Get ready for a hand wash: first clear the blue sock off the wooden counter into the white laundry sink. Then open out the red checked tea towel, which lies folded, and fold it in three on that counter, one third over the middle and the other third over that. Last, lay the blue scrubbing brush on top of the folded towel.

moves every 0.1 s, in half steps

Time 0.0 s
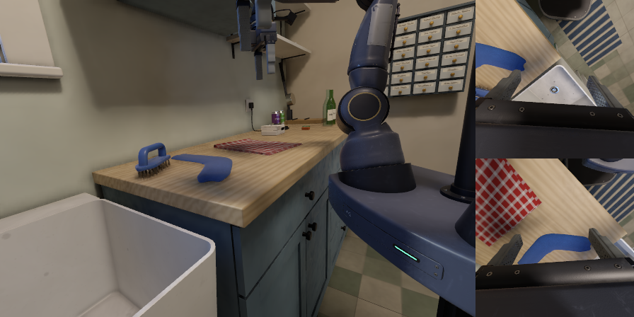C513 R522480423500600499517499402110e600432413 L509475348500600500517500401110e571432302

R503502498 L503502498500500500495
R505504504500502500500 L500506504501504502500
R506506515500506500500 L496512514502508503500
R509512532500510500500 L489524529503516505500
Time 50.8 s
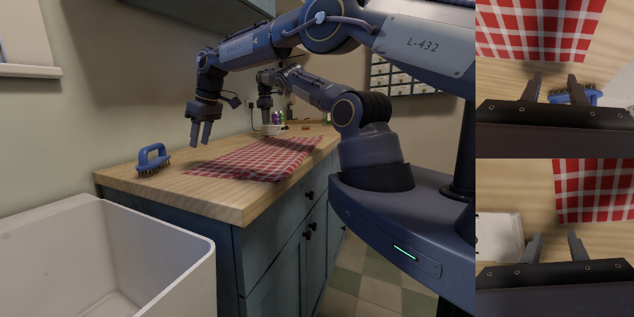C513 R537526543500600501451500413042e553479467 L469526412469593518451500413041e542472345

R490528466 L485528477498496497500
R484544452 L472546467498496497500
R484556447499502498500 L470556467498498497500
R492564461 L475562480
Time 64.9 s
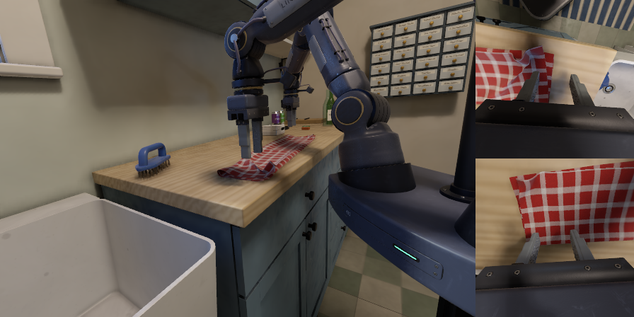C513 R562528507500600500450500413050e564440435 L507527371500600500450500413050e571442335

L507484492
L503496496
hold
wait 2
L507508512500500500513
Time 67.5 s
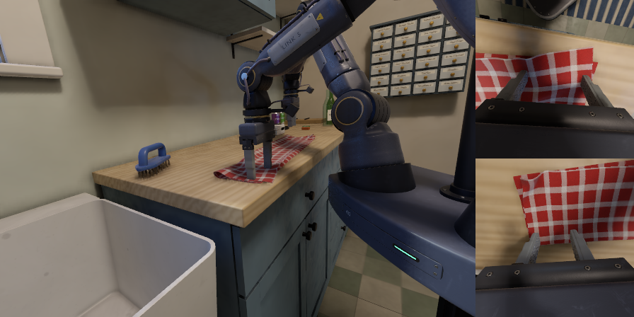C513 R562528508500600500450500413050e564440435 L512543384500600500448500414089e570450346

L502482492
L505462488
L508444482
L516434471
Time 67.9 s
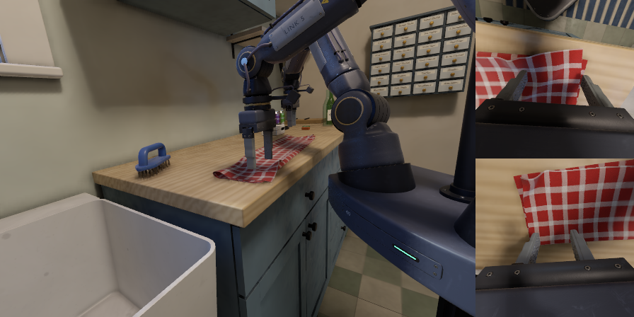C513 R562528508500600500450500413050e564440435 L512535382500600500448500414089e572447343

L522436465
L521452468
L516470475
L508486486
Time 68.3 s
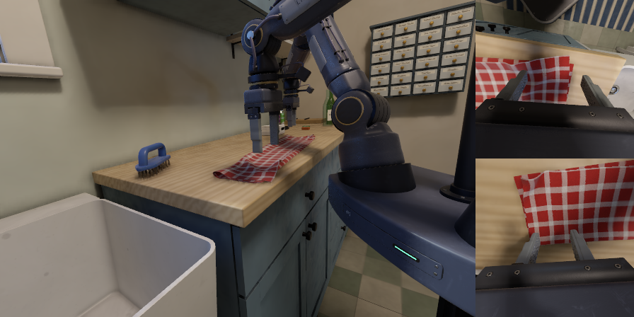C513 R562528508500600500450500413050e564440435 L516525376500600500448500414089e577441335

L503496494
hold
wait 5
R492492491500502500510 L504498491503500505500
R481484483500504500500 L508492482507500512500e535480480
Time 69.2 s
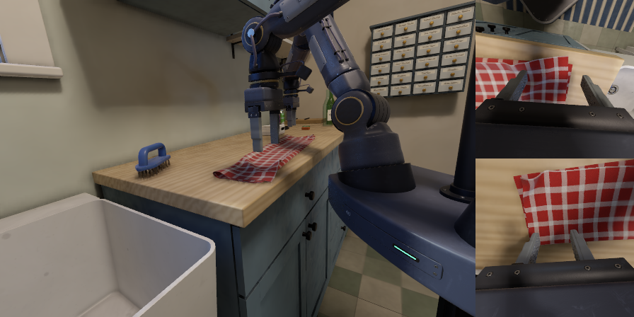C513 R562527507500600500450500413050e564439434 L516525375499600500448500414089e578440334

R463468470500508500500 L515484466513500523500
R447458459500512500500 L521478456519500533500
R430448445500514500500 L526470444523498540500
R416446437500518500500 L529466438527498544500
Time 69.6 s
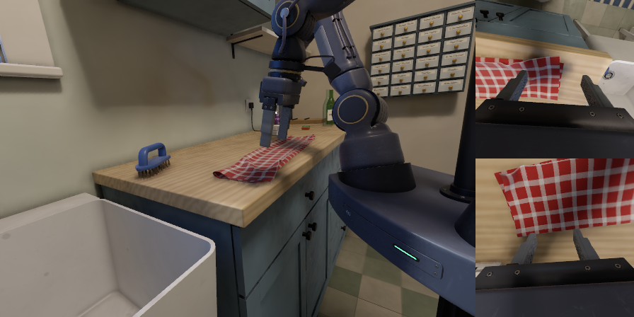C513 R553521501500600500445500417060e569435427 L519521368482598510449499414089e592432321

R406450431500520500500 L528466439526498543500
R403460429500522500500 L523474448522498538500
R400472428498524501500 L516482463513498527500
R397478427499526503500 L512490477510500517500
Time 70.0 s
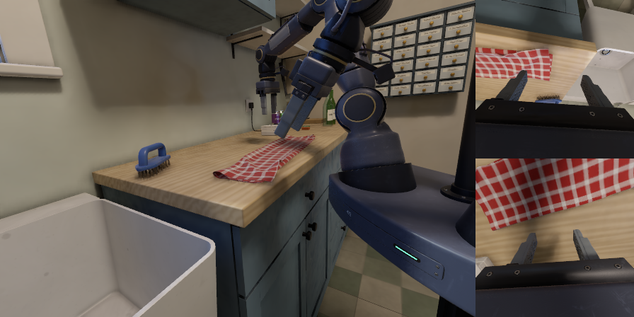C513 R531510485500600500432500427060e574433423 L524514356453584527450500413089e607428300

R396482425501528502500 L505496488505500509500
R395484424500528500500
R392484423498528501500
R395482424498528501500
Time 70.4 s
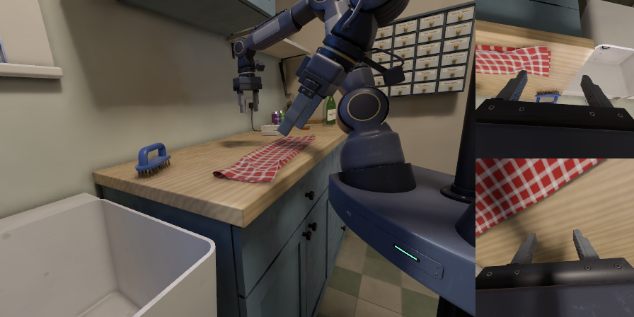C513 R509506470500600500419500442060e570433424 L525514355450582529450500413089e609428297

R398482424500526500500 L501502497
R397482423501526502500
R397484423501526502500
R397486423498528501500
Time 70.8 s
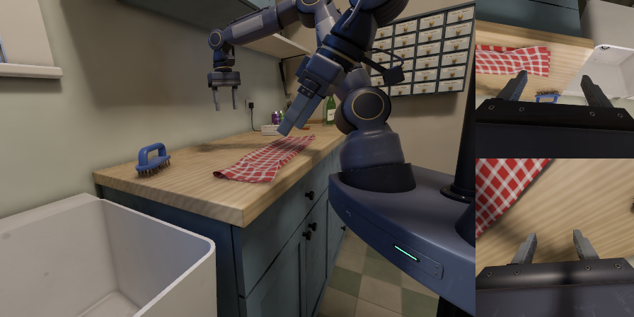C513 R487502455500600500409500458060e559436424 L525514355450582528450500413089e609428297

R398490424499528503500
R398494424499526503500
R401500425499524503500
R403508429500524504500
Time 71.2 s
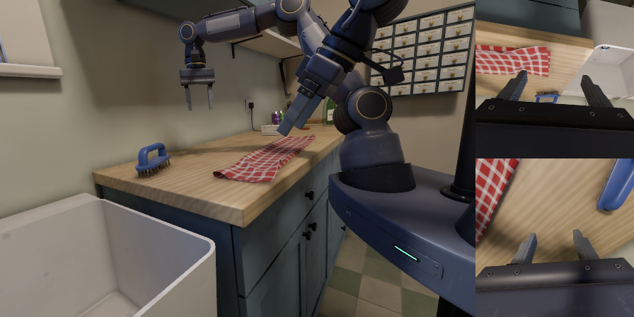C513 R468501441500600500403500474060e542441421 L525514355450582528450500413089e609428297

R404512430500524504500
R405514429500524504500
R408516430500522504500
R413520434500522504500
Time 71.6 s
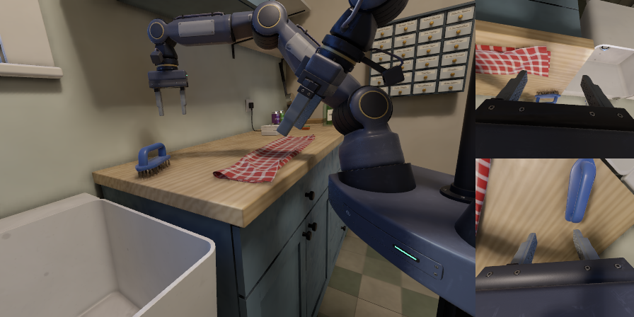C513 R448503427498600500400498491060e524451414 L525514355450582528450500413089e609428297

R427530447500518504500
R443542456500514504500
R466548473500508504500
R482548485499504503500
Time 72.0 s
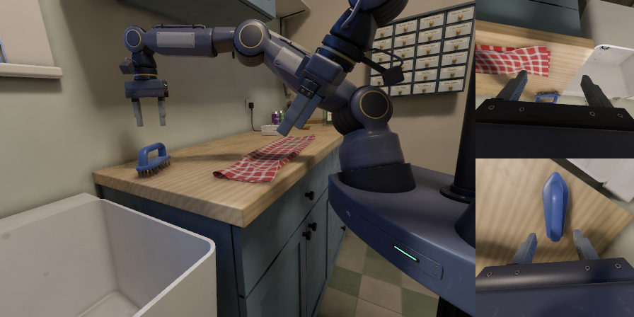C513 R433511416496600501400496503060e513462408 L524514355450582528450500413089e609428297

R495538496
R501528497
R503516498
hold
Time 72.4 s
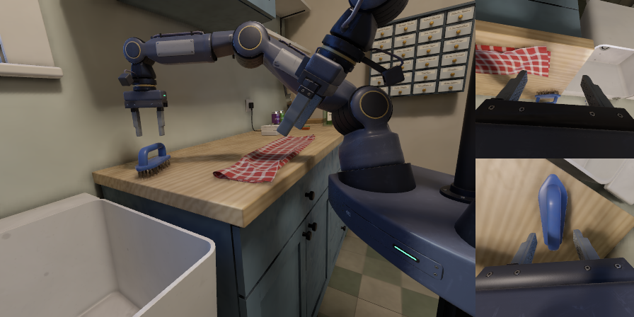C513 R432517416495600500400495504060e513462408 L525514355450582528450500413089e609428297

R504500500
hold
R503502498500502500500
R502510495499504498500
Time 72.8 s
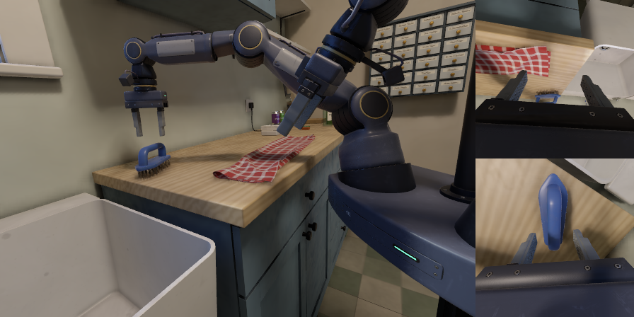C513 R432517416495600500400495504060e513462408 L525514355450582528450500413089e609428297

R500522491500506496500
R499538489500510496500
R499548489499512494500
R500554491
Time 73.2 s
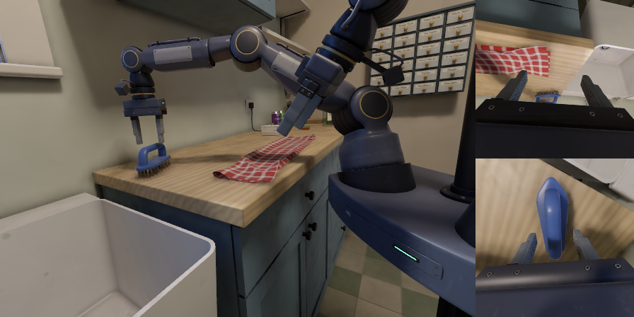C513 R431523414498600500400498510060e510466407 L525514355450582528450500413089e609428297

R500550496501504497500
R503538496
R503524498500502500460
R502510499500500500460
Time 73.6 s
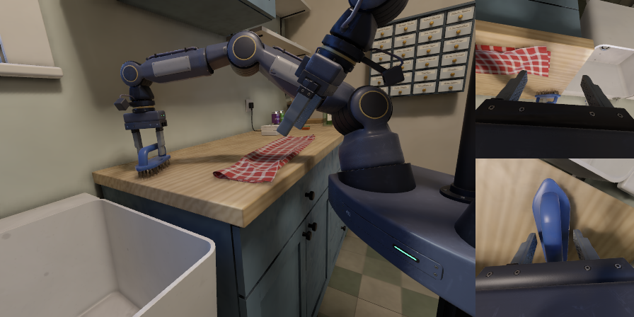C513 R431532414500600500401500513060e509468407 L525514355450582528450500413089e609428297

R502504499500500500460
R503502496
R503500496500502500460
R503498496500502500469
